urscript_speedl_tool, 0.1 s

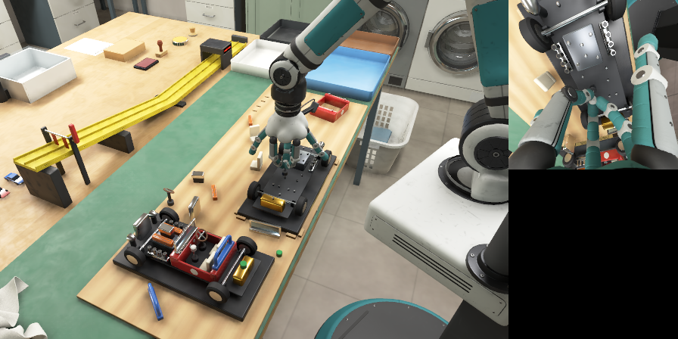R 78 630 771, 2 100 0, -18 0 -98, 6, tips 0 -11 146, 97 -31 142, 6 9 146, -7 9 146, -91 -29 145. Base. Camera 730, 0 65 76, 100 0 0

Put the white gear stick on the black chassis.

speedl(in_tool([0.001, 0.000, 0.030, 0.02, 0.10, 0.00]), a=5)
rq_move(255)
set_thumb([0.000, 0.000, 0.000])
set_index([0.000, 0.000, 0.000])
set_middle([0.000, 0.000, 0.000])
set_ring([0.000, 0.000, 0.000])
set_little([0.000, 0.000, 0.000])
set_base([0.000, 0.000, 0.00])
